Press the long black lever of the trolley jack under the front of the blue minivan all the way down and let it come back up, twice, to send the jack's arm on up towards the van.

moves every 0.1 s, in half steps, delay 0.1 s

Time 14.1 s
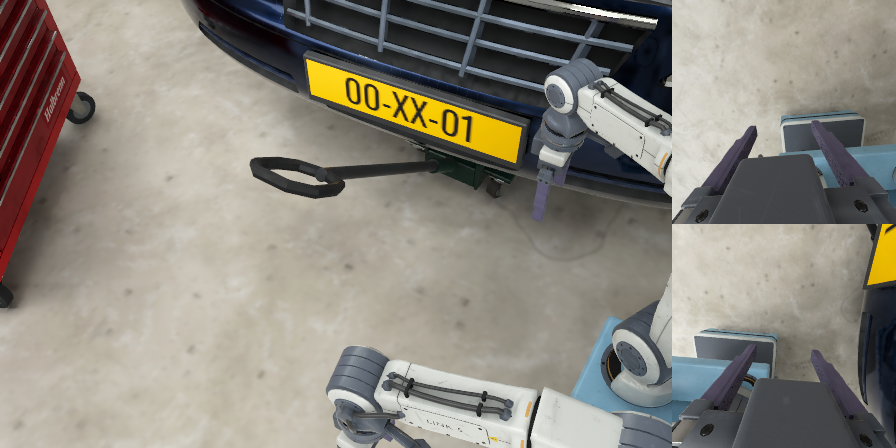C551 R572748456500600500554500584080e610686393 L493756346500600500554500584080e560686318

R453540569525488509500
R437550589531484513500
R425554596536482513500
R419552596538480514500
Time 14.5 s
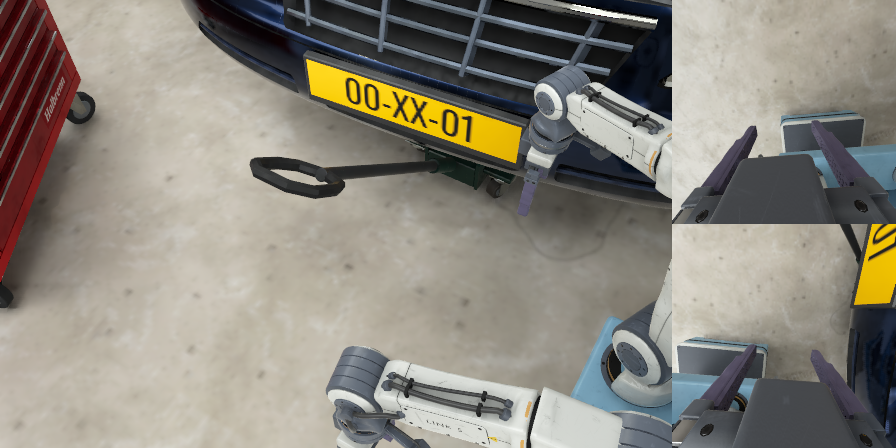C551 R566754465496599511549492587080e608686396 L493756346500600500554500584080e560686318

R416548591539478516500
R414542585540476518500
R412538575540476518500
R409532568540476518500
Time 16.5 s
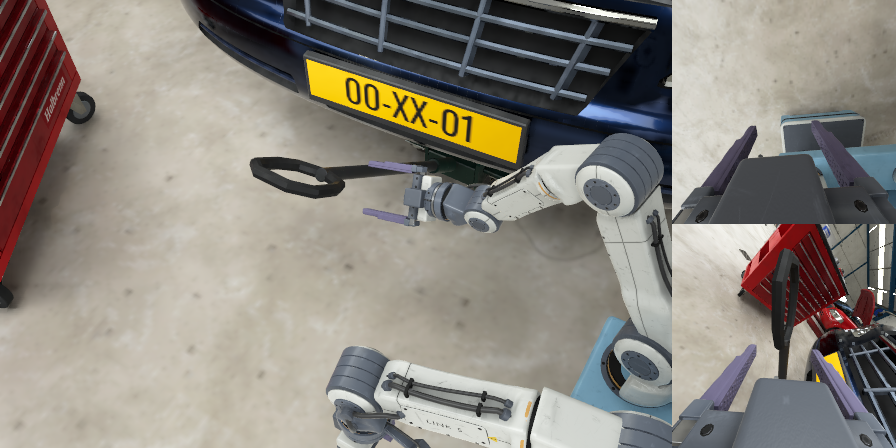C551 R493768484418528550517429568080e581694421 L493756346500600500554500584080e560686318

R479490470
hold
hold
hold
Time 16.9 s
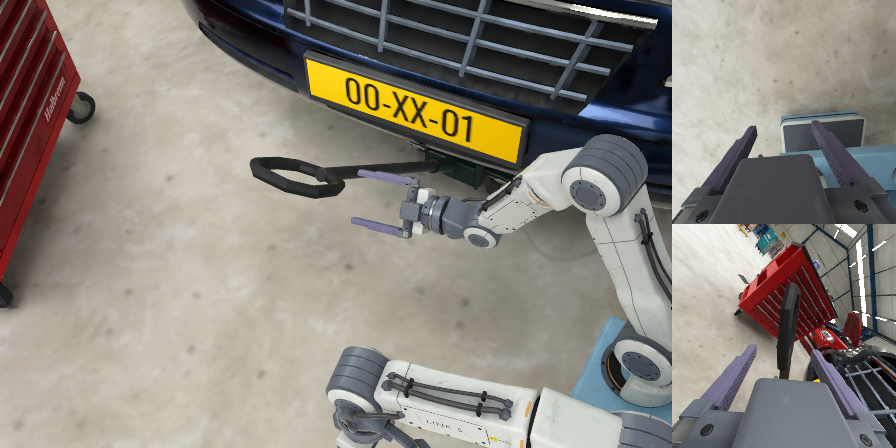C551 R489766478412516544519426565080e577696422 L493756346500600500554500584080e560686318

hold
R484500504500498500500
R466500507
R439500514
R421500519
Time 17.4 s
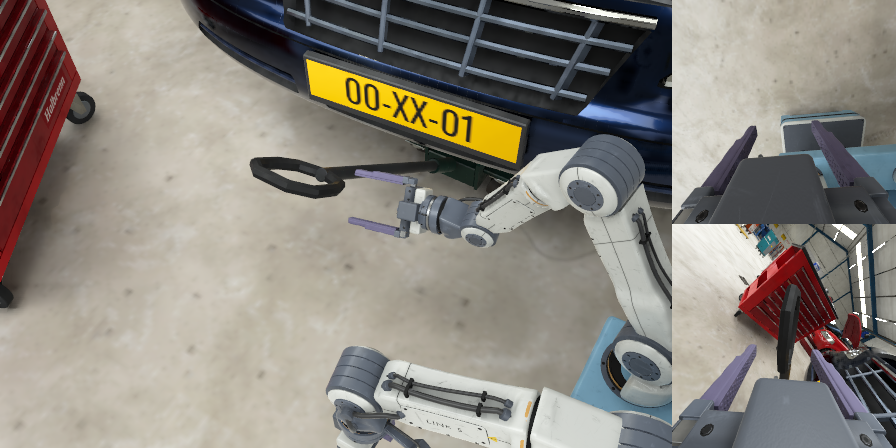C551 R487766478411516544519426565080e576696423 L493756346500600500554500584080e560686318

R411504530
R413508536
R428510534
R444508527
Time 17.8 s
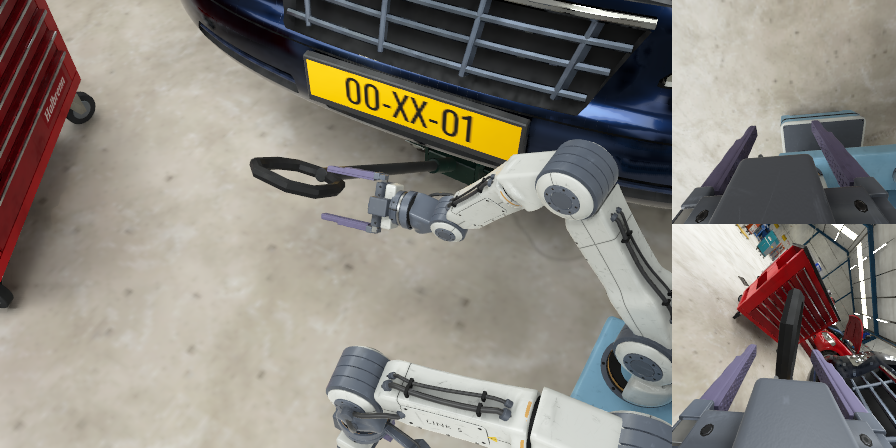C551 R473766482411516543518426565080e568701426 L493756346500600500554500584080e560686318

R467506516
hold
hold
R500500500500500500460
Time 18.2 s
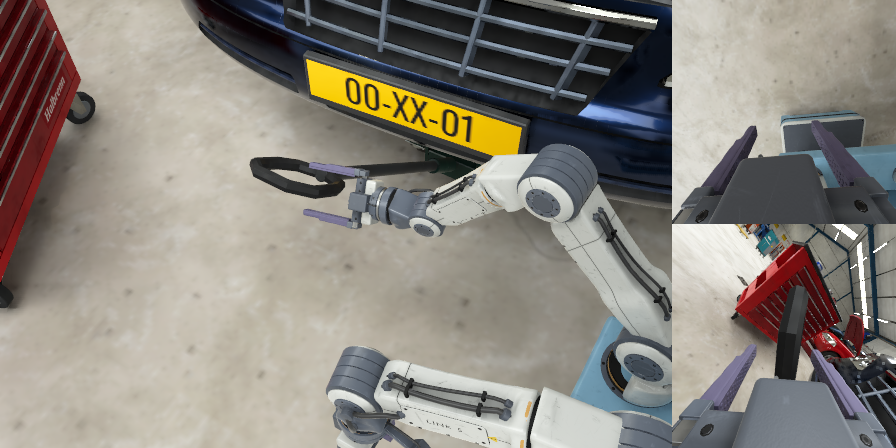C551 R466768486411516543519426565080e564705428 L493756346500600500554500584080e560686318

R500498500500500500460
R500498500498500501460
R500498500500500500460
R500500500500500500462
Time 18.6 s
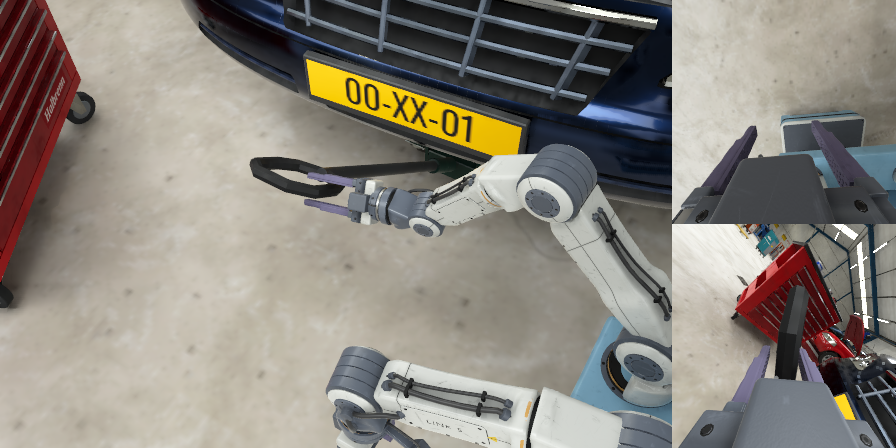C551 R465768486411516543519427565038e564705428 L493756346500600500554500584080e560686318

hold
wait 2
R492520486504500498500
R483540475506500498500
R468570455510500494500
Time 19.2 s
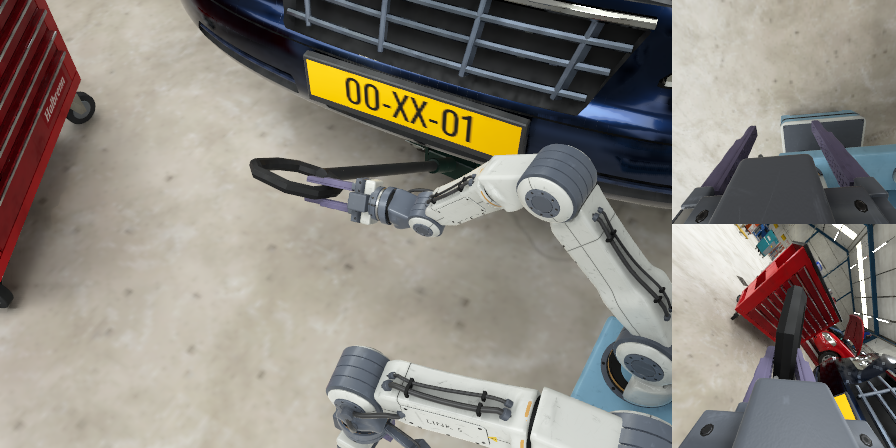C551 R465768486411516544519426565026e564705428 L493756346500600500554500584080e560686318

R460594441511500491500
R454612430515498489500
R453620428514498488500
R454624430514498488500
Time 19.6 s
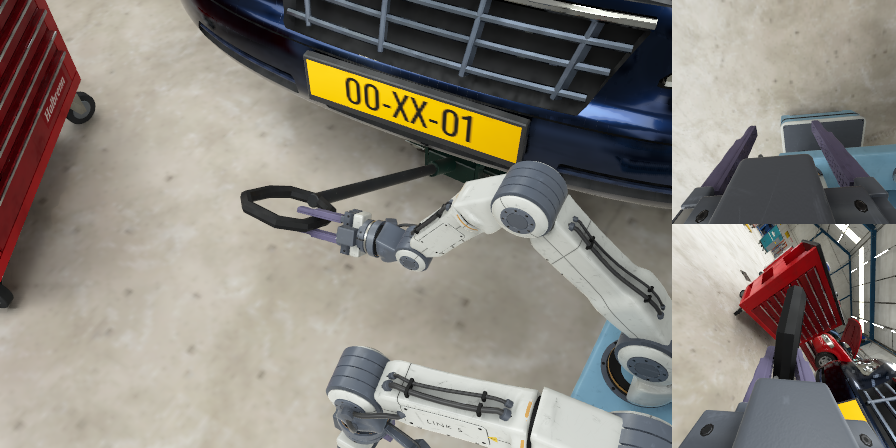C551 R459782476412516545516421559026e555712427 L493756346500600500554500584080e560686318

R457626431514498488500
R458630435514498488500
R461632438514498488500
R462632440514500488500
